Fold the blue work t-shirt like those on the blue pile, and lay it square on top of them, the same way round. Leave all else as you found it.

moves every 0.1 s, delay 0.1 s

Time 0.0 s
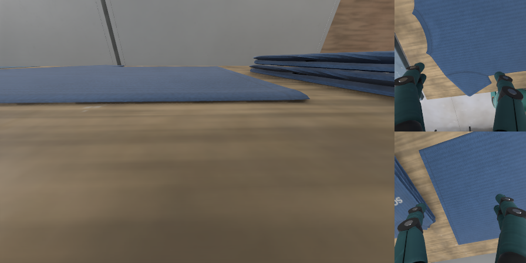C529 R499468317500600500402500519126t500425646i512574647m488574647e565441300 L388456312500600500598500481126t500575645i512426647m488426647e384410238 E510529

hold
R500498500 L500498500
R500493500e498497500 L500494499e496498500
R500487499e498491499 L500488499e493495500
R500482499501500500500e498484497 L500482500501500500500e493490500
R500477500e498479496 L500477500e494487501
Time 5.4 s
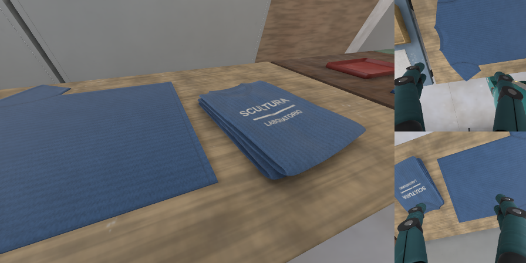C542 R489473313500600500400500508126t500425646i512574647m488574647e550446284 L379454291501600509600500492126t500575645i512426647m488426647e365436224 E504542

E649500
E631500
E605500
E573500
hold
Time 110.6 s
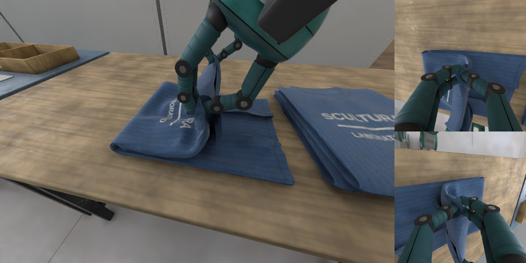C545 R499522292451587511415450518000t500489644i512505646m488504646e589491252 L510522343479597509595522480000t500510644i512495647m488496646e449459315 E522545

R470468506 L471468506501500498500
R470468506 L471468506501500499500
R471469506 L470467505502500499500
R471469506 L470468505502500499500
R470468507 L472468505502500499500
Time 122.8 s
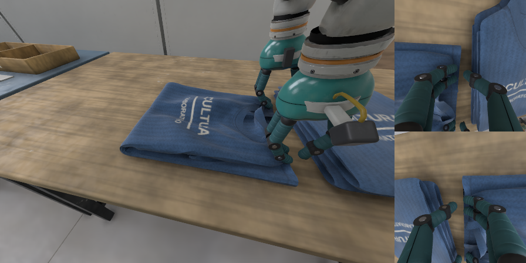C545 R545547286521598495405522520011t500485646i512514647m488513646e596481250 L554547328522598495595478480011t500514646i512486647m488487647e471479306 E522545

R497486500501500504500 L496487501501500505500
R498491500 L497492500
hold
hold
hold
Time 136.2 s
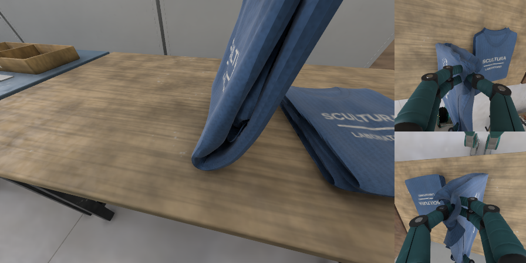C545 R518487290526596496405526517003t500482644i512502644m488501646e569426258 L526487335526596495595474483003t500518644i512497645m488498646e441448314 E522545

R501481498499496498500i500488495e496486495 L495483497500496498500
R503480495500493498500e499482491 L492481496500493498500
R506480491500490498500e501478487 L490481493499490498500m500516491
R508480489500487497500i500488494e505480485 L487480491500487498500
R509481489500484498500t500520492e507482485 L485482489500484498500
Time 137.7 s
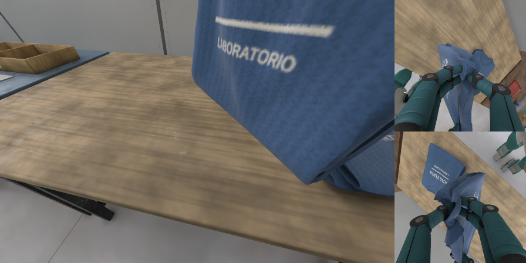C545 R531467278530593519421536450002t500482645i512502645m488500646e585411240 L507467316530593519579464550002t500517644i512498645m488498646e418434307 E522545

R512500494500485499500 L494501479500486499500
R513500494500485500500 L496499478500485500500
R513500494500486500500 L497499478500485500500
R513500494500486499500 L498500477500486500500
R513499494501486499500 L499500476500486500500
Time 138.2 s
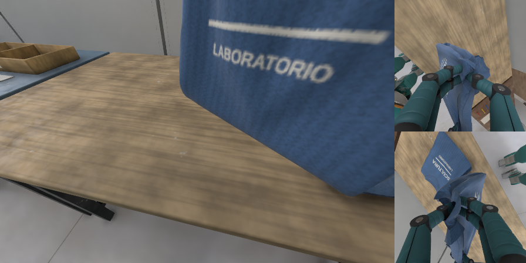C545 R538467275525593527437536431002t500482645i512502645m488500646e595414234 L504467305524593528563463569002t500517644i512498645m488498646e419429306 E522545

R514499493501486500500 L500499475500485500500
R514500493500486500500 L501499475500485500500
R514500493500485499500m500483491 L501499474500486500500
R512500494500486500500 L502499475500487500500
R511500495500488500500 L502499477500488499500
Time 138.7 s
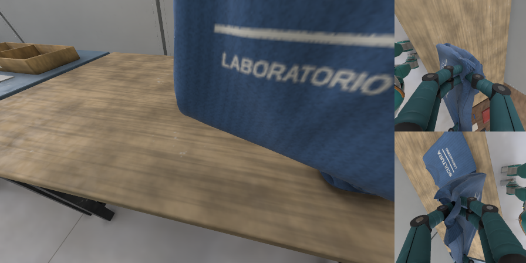C545 R545467271517593534458538417002t500482645i512502645m488500646e606419225 L504467292517593534542462582002t500517644i512498645m488498646e428422304 E522545

R509499495500490500500e512504484 L503500480500489500500
R507499496500491500500 L503500483500491500500
R506499497500493500500 L503500487499493500500
R504500499500495500500 L502500491499495500500
R502500500 L501500495
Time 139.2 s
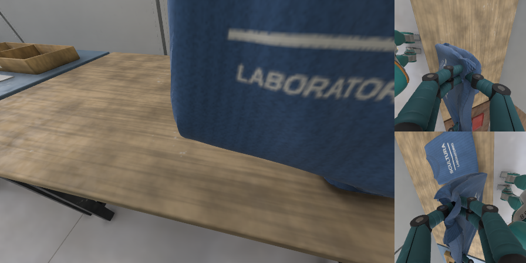C545 R549466269511593536472538412002t500482645i512502645m488500646e611422219 L505467283511593536528462588001t500517644i512498645m488498646e436417302 E522545

hold
hold
hold
hold
hold
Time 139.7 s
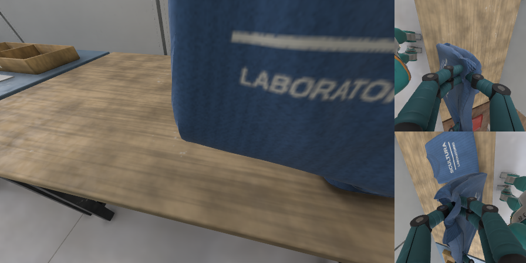C545 R549467269510593536473538411002t500482645i512502645m488500646e611422218 L505467282511593536527463589001t500517644i512498645m488498646e437416302 E522545

L500499501
hold
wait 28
B500498501
B500495502
L501500499 B501491503
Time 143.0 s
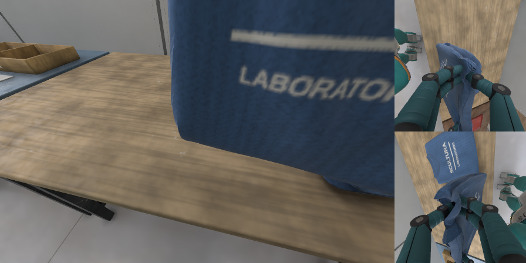C545 R549467269511593536473538411002t500482645i512502645m488500646e612422218 L505467282511593536527463589001t500517644i512498645m488498646e437417302 E522545

B501487505
B502484506
B502480508
B502477509
B502474510
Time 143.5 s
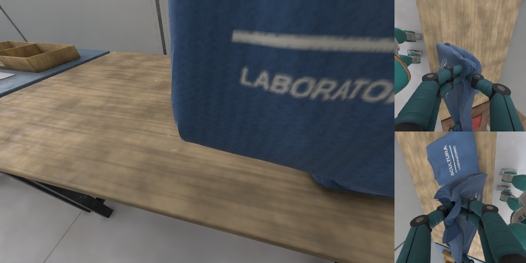C545 R549467269511593536473538411002t500482645i512502645m488500646e612422218 L505467282511593536527463589001t500517644i512498645m488498646e438417301 E522545

B503471511
B503469512
B504466513
B504464513
B504463514
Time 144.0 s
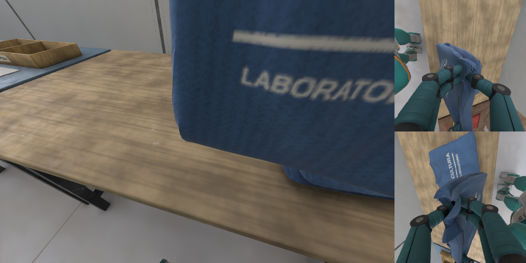C545 R549467269511593536473538411002t500482645i512502645m488500646e611422218 L505467282511593536527463589001t500517644i512498645m488498646e437417302 E522545

B503462515
B504461515
B504461515
B504461515
B504462515
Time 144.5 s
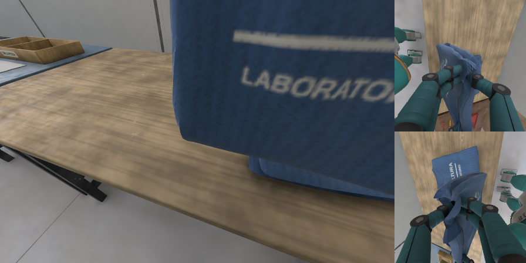C545 R549467269511593536473538411002t500482645i512502645m488500646e611422218 L505467282511593536527463589001t500517644i512498645m488498646e437417302 E522545

B504463514
B503463514
B503465513
B503467513
B503469512
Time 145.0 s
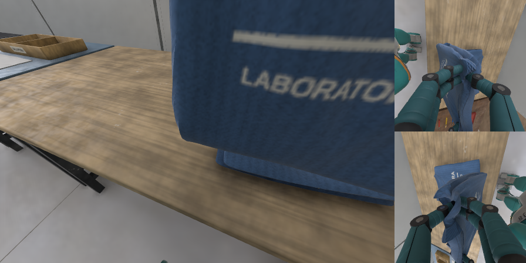C545 R549467269510593536473538411002t500482645i512502645m488500646e612422219 L505467282511593536527463589001t500517644i512498645m488498646e438417301 E522545

L499500501 B503472511
B503475509
B502478508
B502481507
B501485506
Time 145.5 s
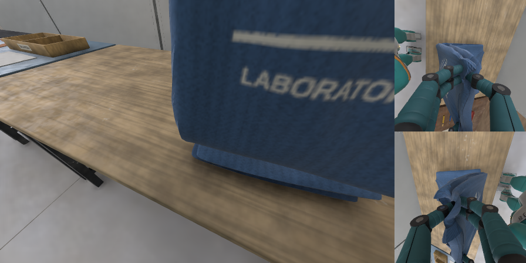C545 R549467269510593536473538411001t500482645i512502645m488500646e611422218 L505467282511593536527463589001t500517644i512498645m488498646e436417302 E522545

B501488505
B501492503
hold
hold
hold
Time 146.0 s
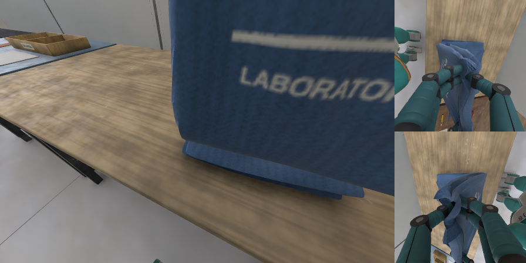C545 R549467269510593536473538411001t500482645i512502645m488500646e611422218 L505467282510593536527463589001t500517644i512498645m488498646e436417302 E522545

hold
hold
hold
hold
E491502
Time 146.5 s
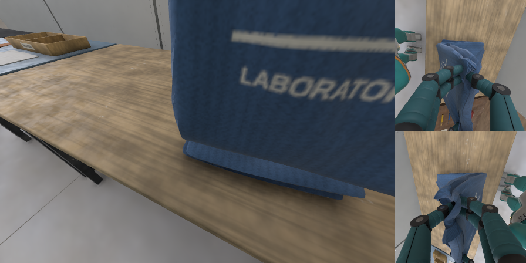C545 R549467269510593536473538411001t500482645i512502645m488500646e611422218 L505467282511593536527463589001t500517644i512498645m488498646e437417302 E522545

E467509
E437517
E414523
E410524
E430519
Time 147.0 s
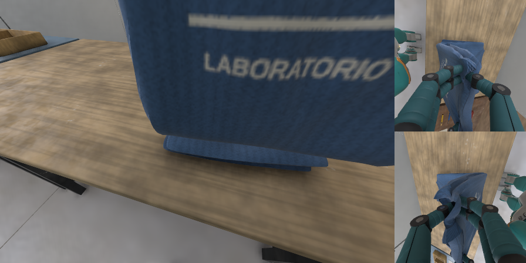C549 R538465281501593538497538407001t500482645i512502645m488500646e611420248 L492465282501593537503463593001t500517644i512498645m488498646e420415284 E507549

hold
hold
hold
hold
hold
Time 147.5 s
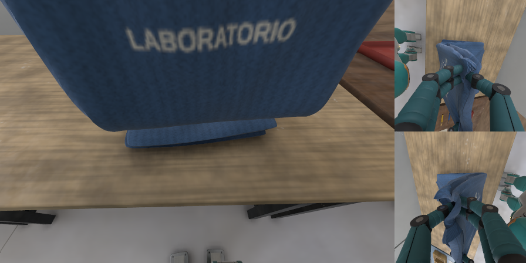C552 R528464288494593537515538409002t500482645i512502645m488500646e605419269 L483464280494593537485463592001t500517644i512498645m488498646e412414268 E496552

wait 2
R500503501 L499502501
R500506503500499499500 L498505503
R499510505 L497510505
R498512507500500500500 L498513507
R497516508 L498516509
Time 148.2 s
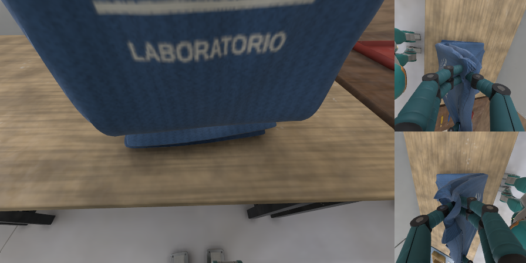C552 R527467290494593537516537409001t500482645i512502645m488500646e605421270 L482467282494593537485463592001t500517644i512498645m488498646e411416269 E496552

R497520510 L497519511
R497522513 L497521514
R497523515 L497523516
R497523516500500500500 L498523516
R497523516499500500500 L497522516499500499500
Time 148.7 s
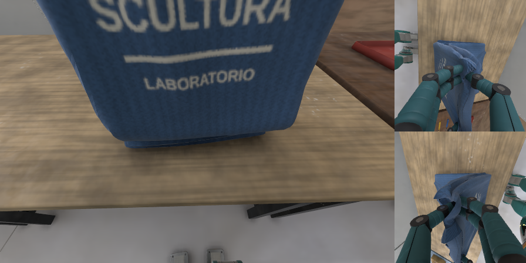C552 R526479296494593537515537408001t500482645i512502645m488500647e604427275 L481478289494593537485463592001t500517644i512498645m488498646e410423272 E496552

R498521517498501500500 L496521517
R497521518 L496522519499500500500
R496521519499500500500 L497521519498500500500
R496520520498499499500e494510507 L498520520
R497519520e494509507 L497520520498500499500
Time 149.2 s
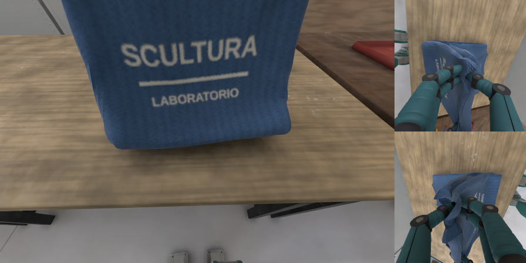C552 R524490306495594534515534407002t500483645i512502645m488500647e602434280 L479490299494594534485466593001t500517644i512498645m488498646e408431275 E496552

R497519520498500500500e495510507 L496520520498500499500
R497521520 L496521520498500499500
R496519521498500500500 L497519521499500500500m500516491
R497520521498500499500 L497519521498500500500
R497520521498500499500 L497519521497500499500e501510502
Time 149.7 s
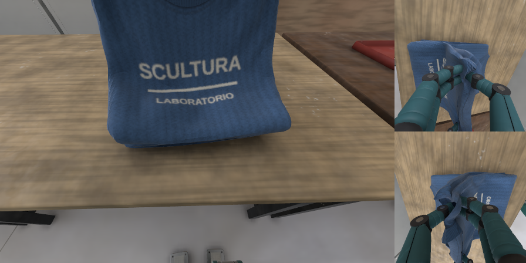C552 R522502318496596529515529406002t500483645i512502645m488500647e598442285 L477502311495595530485470594001t500517644i512498645m488498646e407441278 E496552

R497518521498500500500 L496519520497500499500
R497519520497500500500 L496519520498500499500
R497521520497500500500 L496520520497500499500
R497519521497500499500 L497519520497500499500i500514492
R497519520497500499500 L498519520497500499500
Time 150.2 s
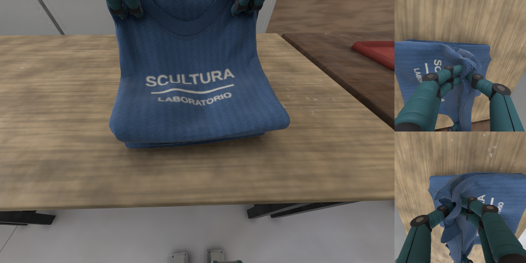C552 R521513329496597524515524404001t500483645i512502645m488501647e592449288 L476513322496597524485476596001t500517644i512498645m488498646e409448280 E496552

R497520519497500500500 L497520520497500500500
R497519520496500500500 L496520520496500500500
R496518520496500499500 L496519520496500499500
R496519520496500499500 L497520520496500499500
R496519520496500499500 L497520520496500499500
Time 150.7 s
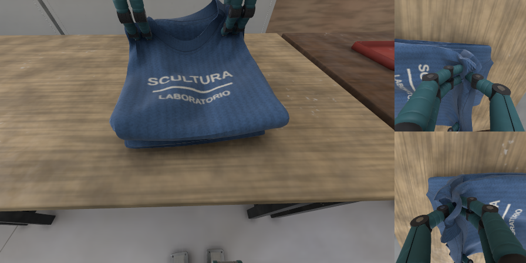C552 R519523340498599516516516403001t500483645i512502645m488501647e584456292 L474523333497599516485484597001t500517644i512498645m488498646e413455283 E496552

R497519519496500499500 L497519519496500499500
R498517517496500499500 L497517518496500499500
R498514515497500500500m500482490 L497514515496500499500
R498512512497500500500 L498511512497500499500
R498510509 L499508509
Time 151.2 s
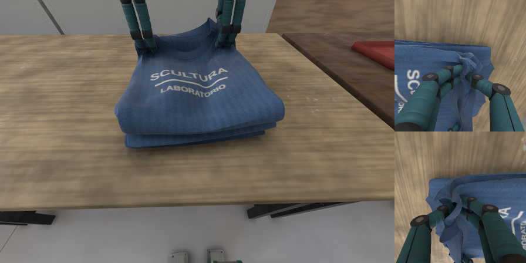C552 R518532348498600508516508402001t500483645i512502645m488501647e574463294 L473532341499600508485492598001t500516643i512498645m488498646e420462285 E496552

R499507506499500499500 L499506506499500500500
R499504504 L499504503
R500501501500500500500
R500500500
hold
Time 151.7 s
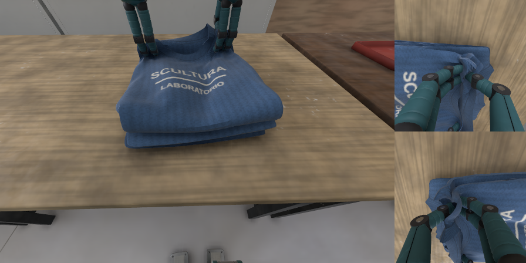C552 R518534350499600507516507401001t500483645i512502645m488501647e572464295 L472534343499600507485493599001t500516643i512498645m488498646e421463286 E496552

hold
hold
R500501500
R500502500 L499501500
hold
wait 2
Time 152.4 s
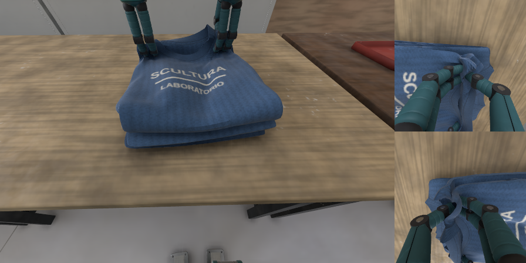C552 R517534350499600507516507401001t500483645i512502645m488501647e572464295 L472534343499600507485493599001t500516643i512498645m488498646e421463286 E496552

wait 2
R500501502499500500500 L500502502499500500500
R499502503498500500500 L500503504498500500500
R499505505497500499500 L499506505497500499500
R499507506497500499500 L499507505497500499500
R498508506496500499500 L499509505496499500500
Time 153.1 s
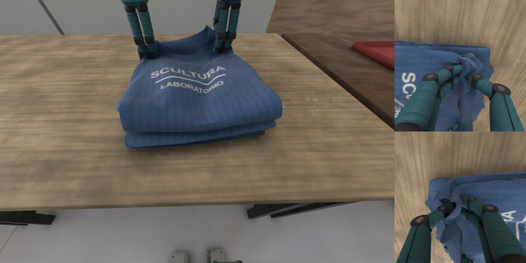C552 R517535351499600505516505401001t500483645i512502645m488501647e569465295 L472535344499600505485495599001t500516643i512498645m488498646e423464286 E496552

R498508506496500499500 L499509505496499500500
R499509505496500499500 L499510505496500499500i500514493
R500509504496500499500i500486493 L499510504496500499500
R500508503497500499500 L499510503497500500500
R500508503498500500500 L499510502497500500500
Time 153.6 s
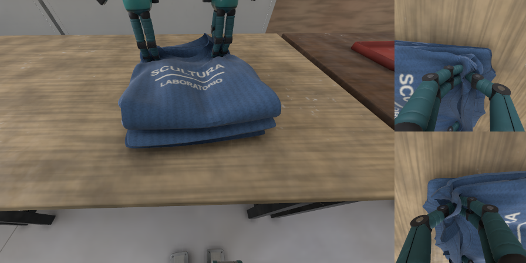C552 R516539354501600497516496401002t500483645i512502645m488501647e557469295 L472539346501600497484503599001t500517644i512498645m488499646e430468288 E496552

hold
hold
R501507502500500499500
Lm500516492
hold
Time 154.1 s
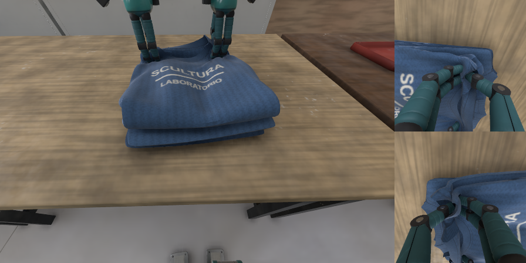C552 R516540354500600495516495401001t500483645i512502645m488500646e556470295 L472540347501600495484505599001t500516643i512498645m488499646e431469288 E496552

hold
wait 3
R501504506t500519491i500488493m500484491 L499506506501500500500t500484493i500513493m500514492
R500502509501500500500t500512495i500497497m500496496 L499504509t500490497i500503498m500504497
R500502509t500502499i500511500m500511499 L499503508501500501500t500500501i500489501m500489500
R501502506t500496501i500516501m500516500 Lt500505502i500483501m500483501
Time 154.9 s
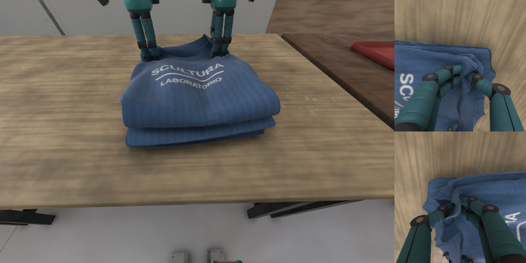C552 R516539355500600495516496401003t500483644i512504645m488502646e554470295 L472539348501600496484504599002t500516643i512496646m488496646e432468289 E496552

Ri500516501m500518500 L499504502501500500500t500506502i500484501m500483501
R501501501501500500500t500494502i500514502m500516501 Lt500506502i500486501m500485501
Rt500497501i500512502m500513501 Lt500504501i500488501m500488501
Rt500499500i500509502m500509501 Lt500503501i500490501m500491501
Ri500507502
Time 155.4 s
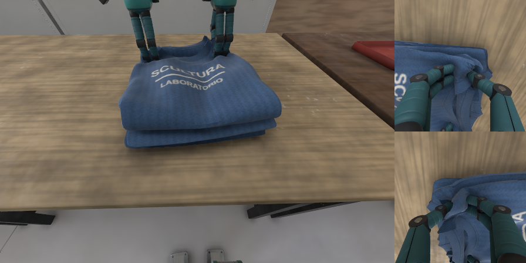C552 R516539356500600497516497401026t500478646i512521646m488523646e555469295 L471539349501600497484503599026t500522646i512479646m488478646e432468288 E496552

R500503501i500508501m500507500 L500503501i500493501m500493500
R499503505t500498500i500506501m500504500 L499503504t500502500i500495501m500495501
R499502506t500494500i500505500m500502500 L499503505t500505500i500496501
Rt500493500 Lt500506500m500498501
Lt500505499
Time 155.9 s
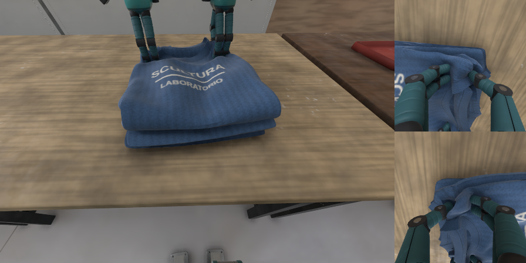C552 R516539358500600496516496401035t500475645i512527646m488528646e550470294 L471539350501600497484503599035t500525646i512473646m488473647e434469288 E496552

Rt500497500 Lm500499500
hold
R500502501t500497500i500503501m500501501 Lt500502500i500498500m500498500
R499502504t500492500i500511501m500508501 L500503503t500508500i500490500m500490500
R499502507t500492500i500512500m500509500 L499503507i500488500m500488500
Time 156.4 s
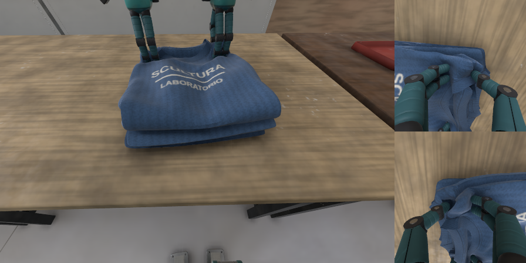C552 R516539358500600497516497401042t500470645i512528646m488529647e549470294 L471539351501600497484503599041t500530645i512472646m488472646e435469288 E496552

R499503505i500512500m500508500e482502497 L499502506i500489500m500489500
Rm500505499e493501499 Li500492500m500492500
R500502501
Ri500506501
Ri500505501
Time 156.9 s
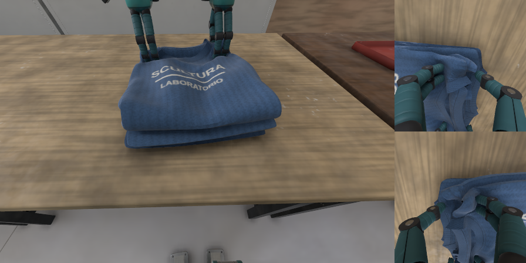C552 R516539360500600496516496401057t500463645i512537646m488538646e543470293 L470539352501600497484504599058t500537645i512461646m488461646e437469288 E496552

Rm500501500 Li500498501m500498501
Ri500504501m500500501 Li500499501m500499501
Ri500503501m500499501 Li500500501m500500501
hold
R500501500i500503501m500498500 Li500500501m500501500
R500498500i500503501 L501498500
R500493500501500500500i500503501 L501493500501501501500i500501500
R500485498502500500500m500499500 L501485499503501501500
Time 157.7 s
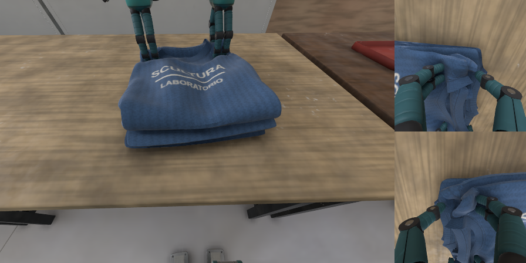C552 R516538360501600497516497401057t500463645i512538647m488537647e546469294 L471538352500600497485503599057t500537645i512462647m488463647e437468288 E496552

R501478497503501501500i500501500 L501478497503500500500m500501500
R501474496503501501500i500498499 L500474496503500500500i500501500
R500474495502500501500i500497499 L501474495502500500500
R500473493502500501500 L500473494502500500500m500501500
R501473492502500500500i500498500 L500473494502500500500
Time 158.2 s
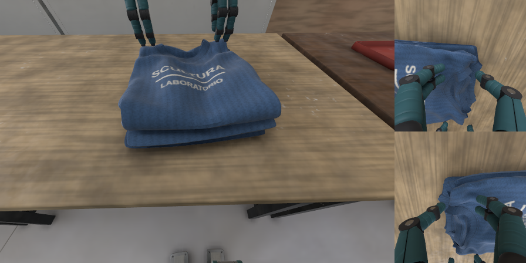C552 R516524357500600502515502401056t500463645i512537647m488536647e560461296 L471524350500600502485498599056t500537645i512464647m488463647e428460288 E496552

R501473491502500500500e518481500 L501473493502500501500
R501473491502500501500e516481499 L502475491502500501500
R502475491e515484498 L502476490502500500500
R502477492501500500500 L501477491
R501485492501500500500 L501483492500500500500
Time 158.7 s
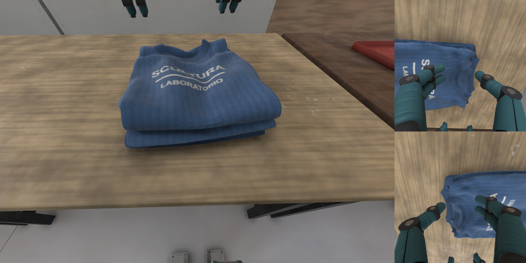C552 R517510353499600506515506401056t500463645i512536647m488536647e569452295 L471510346499600507485493599056t500537645i512464647m488464647e422451286 E496552

R501488494 L501488495
R501494497 L500494497
R500498499 L500498499500500500500
hold
hold
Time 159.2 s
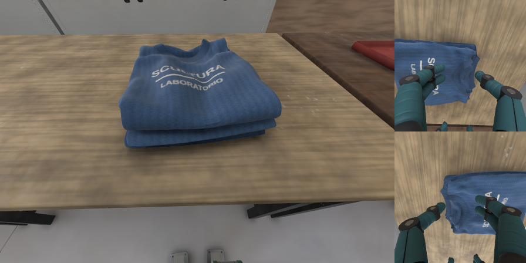C552 R517507351499600507515507401056t500463645i512536647m488536647e571450294 L472507344499600507485493599056t500537645i512464647m488464647e421449285 E496552

R500506499t500503500i500497500m500496500 L500506499t500497500i500504500m500503500
R500511497t500512500i500488500m500488500 L500511497501500500500t500489500i500512500m500512500
R500517496501500500500i500488500m500488500 L500517497t500488500i500512500m500512500
R500519497t500512500i500488500m500488500 L500520497501500500500t500488500i500513500m500512500
R500522497501500500500t500512500i500488500m500487500 L500523497501500500500t500488500i500513500m500513500
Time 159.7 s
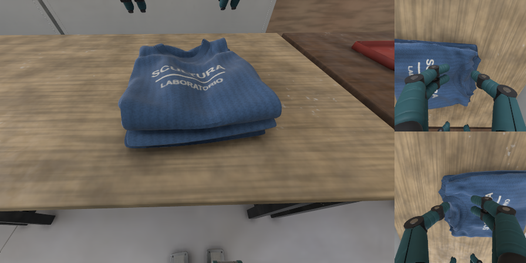C552 R517513350499600508515508401033t500475645i512525647m488525647e573453295 L472513343499600508485492599033t500526645i512475647m488475647e420452285 E496552

R500523498502500501500t500512500i500488500m500487500 L500523498t500488500i500513500m500512500
R500522499t500503499i500497499m500497499 L500523499501500500500t500498499i500503499m500503499
R500522500501500500500t500510496i500491497m500491497 L500522500502500501500t500490497i500509497m500508497
R499522502502500500500t500502499i500498499m500497499e499508500 L500522502502500501500t500499500i500502499m500502499
R500523504t500509497i500492498m500492498e498508500 L499521503502500500500t500491498i500508498m500507498
